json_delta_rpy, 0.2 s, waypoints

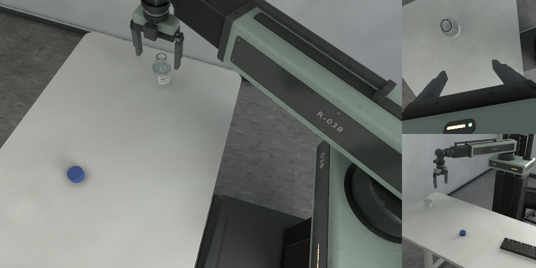R 601 -310 263, -1 0 -100, -100 9 1, 110. Camera 391 243 854, 3 -50 -86, -96 -26 11

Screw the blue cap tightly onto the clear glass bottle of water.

{"arm": {"position": {"x": 40.0, "y": 51.0, "z": -0.2}, "rotation": {"roll": 0.1, "pitch": -0.5, "yaw": 14.5}}}
